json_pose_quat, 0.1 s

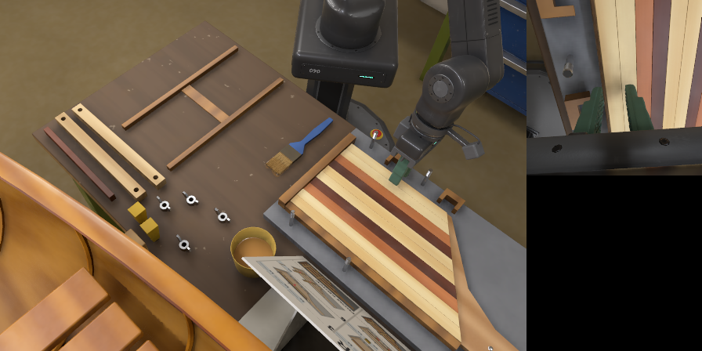R 511 114 57, 18 -13 -97, 79 -57 22, 24. Base. Camera 1040 -97 846, -52 -6 -85, -14 99 2
{"arm": {"position": [0.511, 0.114, 0.057], "rotation": [0.100, 0.886, 0.450, 0.050], "gripper": 0.024}, "base": [0.000, 0.000, 0.000]}

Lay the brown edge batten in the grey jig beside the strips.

{"arm": {"position": [0.508, 0.109, 0.070]}}
